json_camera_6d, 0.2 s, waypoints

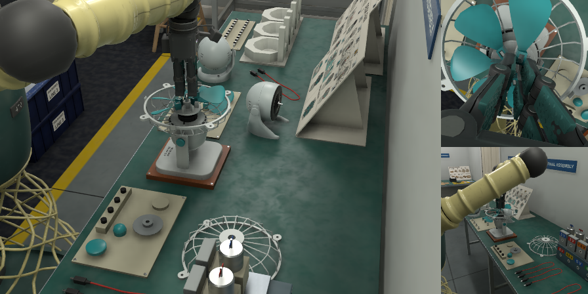R -81 -142 1288, 1 82 57, -6 57 -82, 10. Base. Camera 844, -1 -82 -57
{"arm": {"position": [-0.081, -0.142, 1.288], "rotation": [0.998, 0.027, -0.052, -0.058, 0.571, -0.819], "gripper": 0.010}, "base": [0.000, 0.000, 0.000]}

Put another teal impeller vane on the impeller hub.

{"arm": {"position": [-0.082, -0.140, 1.292], "rotation": [0.998, 0.027, -0.052, -0.058, 0.571, -0.819], "gripper": 0.005}, "base": [0.000, 0.000, 0.000]}
